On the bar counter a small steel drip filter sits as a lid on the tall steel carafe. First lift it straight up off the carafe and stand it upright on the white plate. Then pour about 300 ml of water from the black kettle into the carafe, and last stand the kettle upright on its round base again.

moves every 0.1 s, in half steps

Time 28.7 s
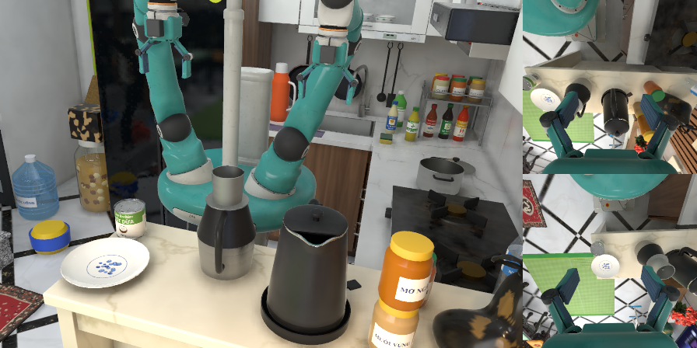C524 R450554504500600500596500472096e429533562 L543561492500600500596500472096e562533555

R500498500 L500498500
R504500498497498500500
R509504492496496499500
R518512484490490500500
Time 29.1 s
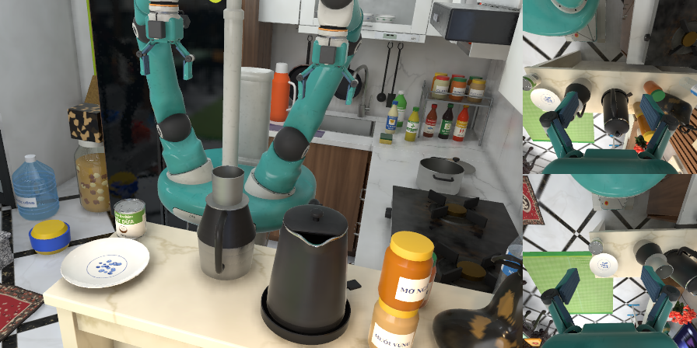C524 R451555503500600498596499473096e429532563 L543561492500600500596500472096e562533555

R529522474486486499500
R539530465480480499500
R544536456476476498500
R546540453474474497500
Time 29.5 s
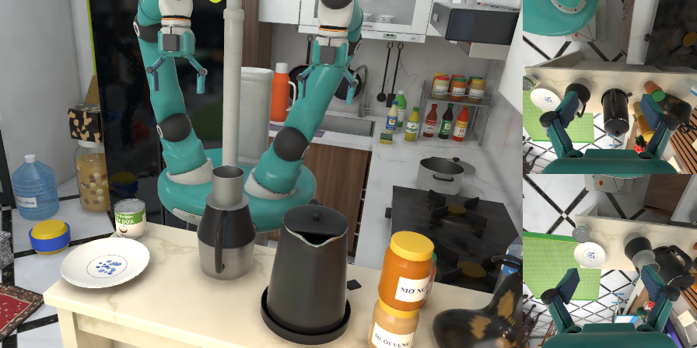C524 R459563495502599483599496490096e429532564 L543561492500600500596500472096e562533555

R546540453474474497500
R549538455473474499500
R551536456471474497500
R551536456471474497500
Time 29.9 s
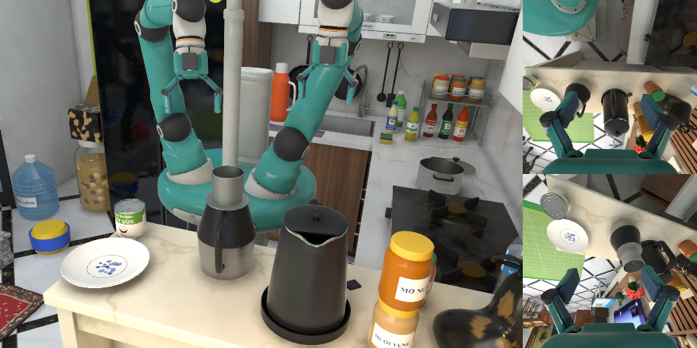C524 R470572485509593465599494510096e429531566 L543561492500600500596500472096e562533555

R548538457471474497500
R551540456473474499500
R551540456474474497500
R547536458474476497500
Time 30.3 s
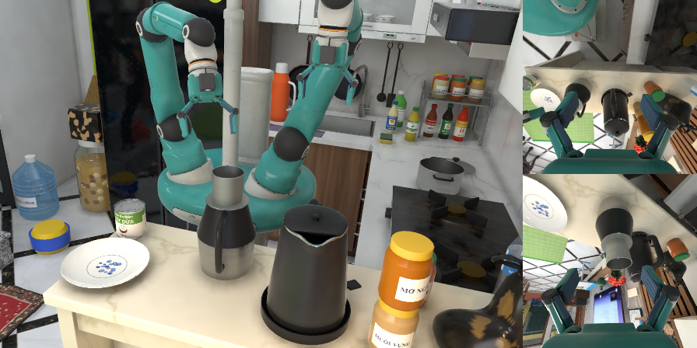C524 R481581475518585451596497529096e431532564 L543561492500600500596500472096e562533555

R539530462477478497500
R530522473483482499500
R518516481488488498500
R509506489
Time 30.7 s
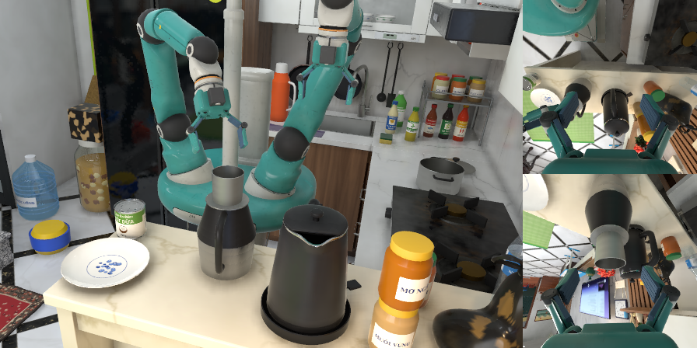C524 R486586470524580444592500539096e432532562 L543561492500600500596500472096e562533555

R503500497
R500496500497500500500
hold
R502496501
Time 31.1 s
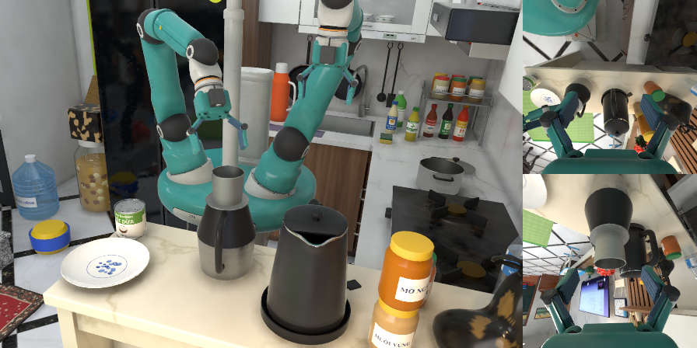C524 R486586470524579443592500540096e432532562 L543561492500600500596500472096e562533555

hold
R501504496
R503512490
R506526479
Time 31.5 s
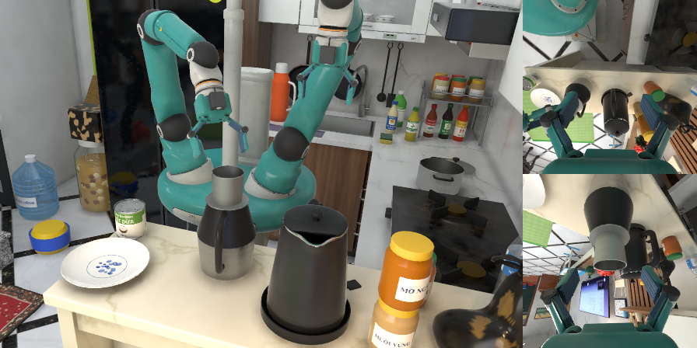C524 R487588468524579443592500540096e432533561 L543561492500600500596500472096e562533555

R514542467
R517550463
R516552461
R511542470
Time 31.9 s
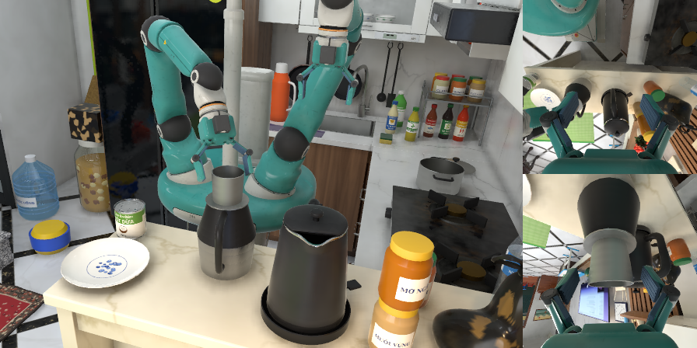C524 R490600460524579444592500540096e437536552 L543561492500600500596500472096e562533555

R508528481
R505510491 L500496503
R501502496
hold
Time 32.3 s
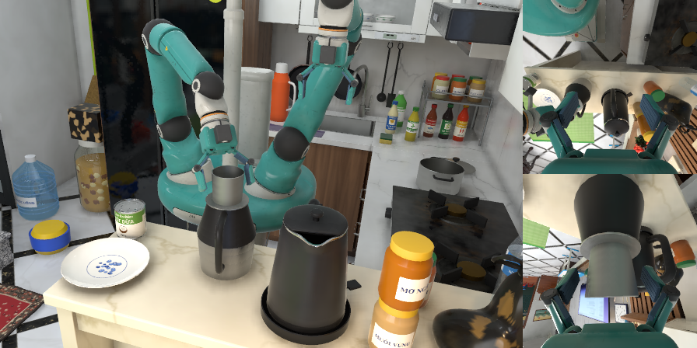C524 R491603458524579443592500540096e438538549 L543561492500600500596500472096e562533555

hold
hold
hold
R500494503
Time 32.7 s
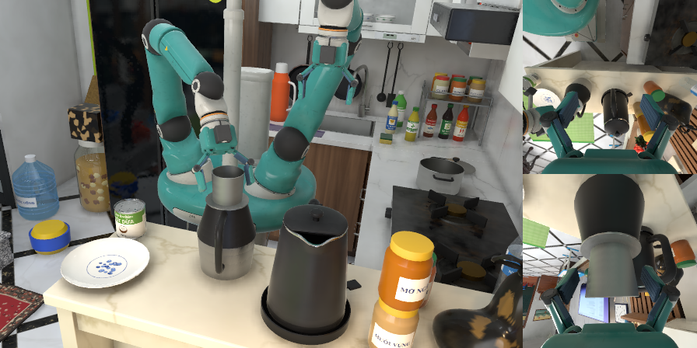C524 R491602458524579443592500540096e438538549 L543561492500600500596500472096e562533555

R500492503
hold
hold
hold
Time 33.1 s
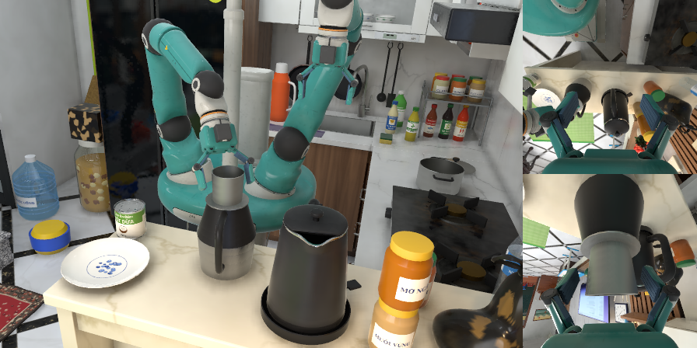C524 R491602458524579443592500540096e438537549 L543561492500600500596500472096e562533555

R500496500500500500464
hold
hold
hold
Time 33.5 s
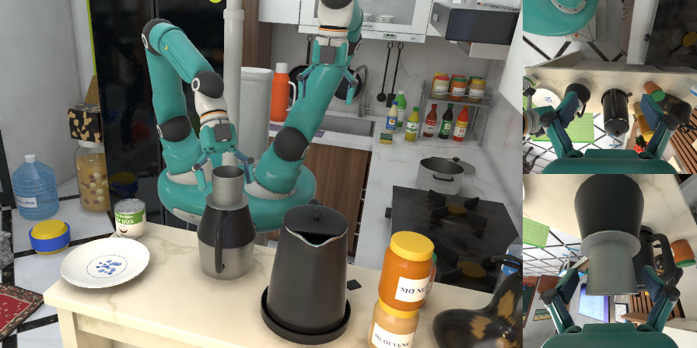C524 R491602458524579443592500540096e438537549 L543561492500600500596500472096e562533555

hold
hold
hold
hold
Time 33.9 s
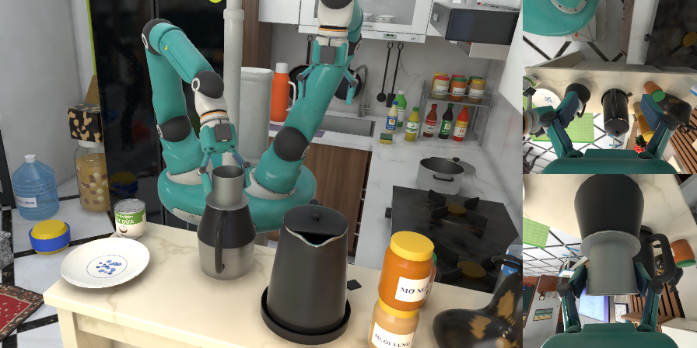C524 R491602458524579443592500540068e438537549 L543561492500600500596500472096e562533555

hold
hold
R502492501
R500484503
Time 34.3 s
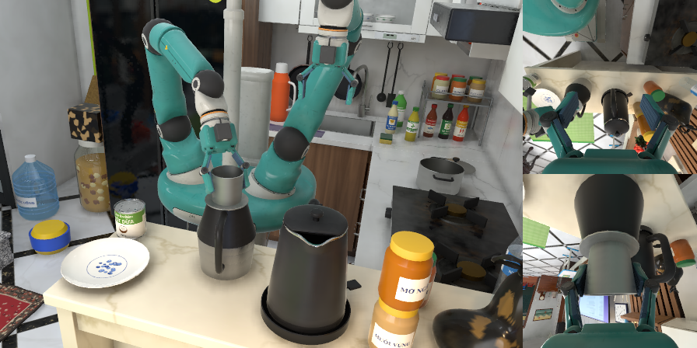C524 R491601458524579443592500540067e438537549 L543561492500600500596500472096e562533555

R500468503500500500490
R500452503
R500448503
R500458500
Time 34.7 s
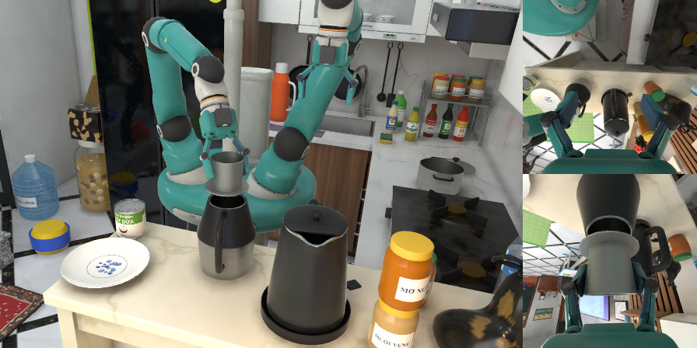C524 R491593458524579443592500540067e438537551 L543561492500600500596500472096e562533555

R500474500
R500488500
hold
hold
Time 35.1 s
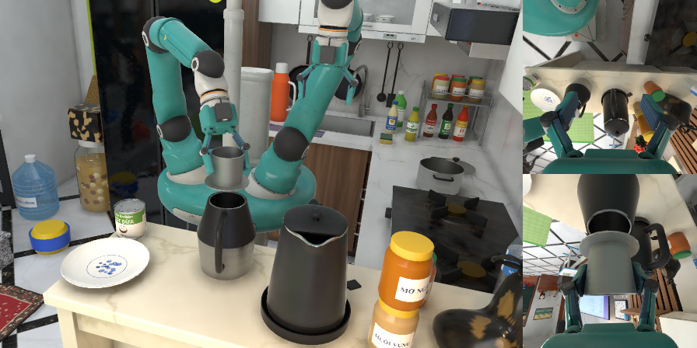C524 R491591458524579443592500540067e438536551 L543561492500600500596500472096e562533555

hold
hold
R500498500
hold
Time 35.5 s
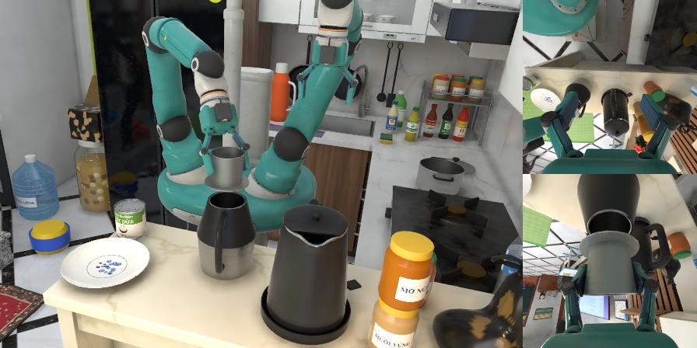C524 R491591458524579443592500540067e438536551 L543561492500600500596500472096e562533555

hold
hold
R493496499 L500498497497500500460
R484496500500498500500 L499500492492500501460
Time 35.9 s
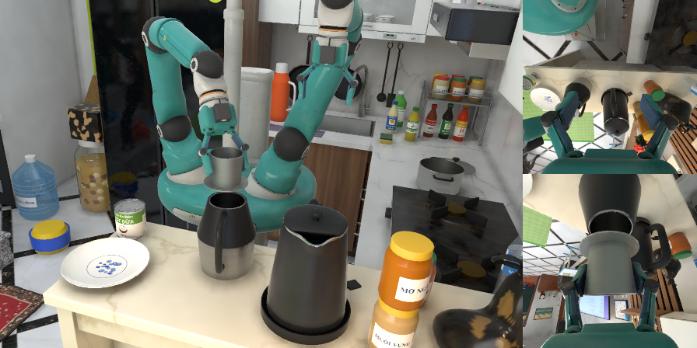C524 R490591458524579443592500540067e438536551 L543562492500600498596500472092e562533555

R470496499500496500500 L497502485485498503460
R458496497500496500500 L495502481479498506460
R445498494500494500500 L496504476474498507471
R435500491500492500500 L496504471469498506500
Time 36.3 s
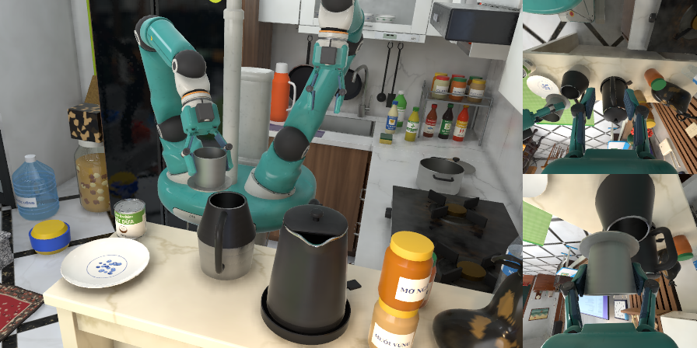C524 R482591457526579444590500543067e433536552 L542563488496599485596500473048e564534559

R428500490500492500500 L495506468468496505500
R425500491500492500500 L495508468468498508500
R425500494500492500500 L496506471468504508500
R427500495500492500500 L496504471468510508500
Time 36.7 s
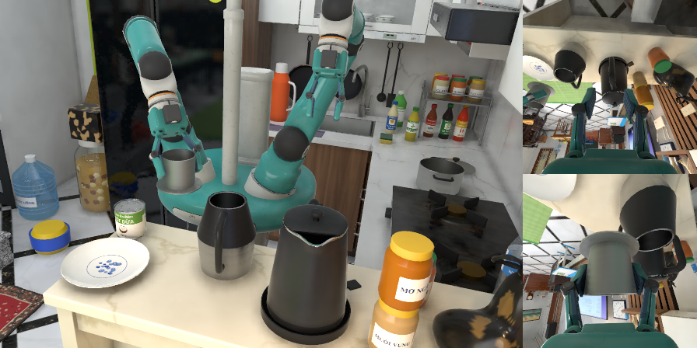C524 R466592455530579446587500549067e425536554 L541565481492592463596498474046e567536567

R430504495500492500500 L496504471470512509500
R434510493502492501500 L496504471468512510500
R442520492502494501500 L495504468468510510500
R448526494499494502500 L495504468468506510500
